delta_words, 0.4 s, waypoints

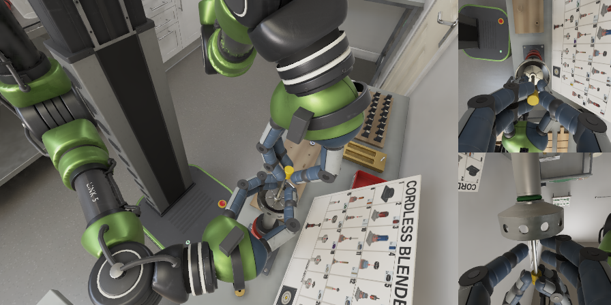R 79 316 170, 65 0 76, -76 0 65, 13, tips 0 -16 146, 12 15 147, -12 15 147. L 86 267 173, 0 100 0, 79 0 -62, 3, tips 0 12 146, 12 -8 146, -12 -8 145. Base. Camera 1434, 0 79 61, 100 0 0

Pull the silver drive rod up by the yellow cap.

R close 7t500504499i500498499m500497499 L right 0 close 3t500496498i500503499m500505498 B500500500
